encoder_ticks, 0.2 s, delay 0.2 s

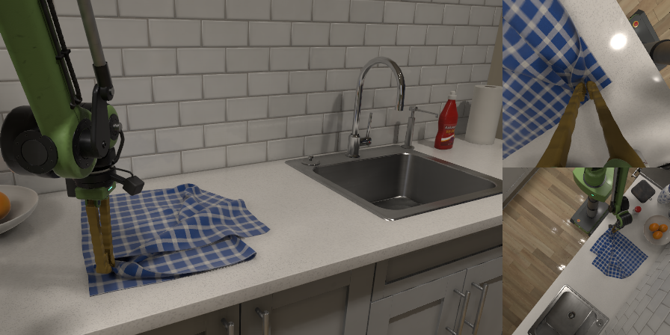R joints -60 27 159 -1 90 -90, 298 426 942, 0 0 -100, -50 -87 0, 2. Torso joints 359. Camera 251 -263 1352, 42 85 -33, 90 -44 1
1368,2357,3856,2039,3068,1019,2,359

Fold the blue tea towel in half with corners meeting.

1360,2362,3860,2040,3067,1023,42,359
